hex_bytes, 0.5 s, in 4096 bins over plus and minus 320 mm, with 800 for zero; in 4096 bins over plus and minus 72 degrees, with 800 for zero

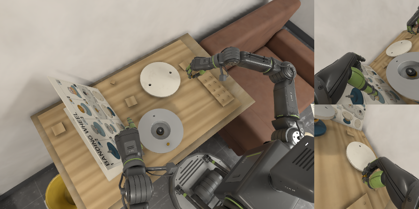R 246 811 529, -10 99 3, -97 -11 20, 2, tips 15 39 124, 24 56 125, 6 56 125, -10 42 56, -22 41 51. L -38 667 173, -10 90 42, 24 43 -87, 71, tips 15 12 123, 15 -104 124, 6 -43 74, -10 -40 67, -21 -39 60. Base. Camera 904, 7 91 41, 100 -8 0

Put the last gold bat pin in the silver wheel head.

AFCA117667FE80E7B4FFF8008008008008008008008008008008008008008008007FA803800800800800438800800800800800800800800800800800800800800800800800800
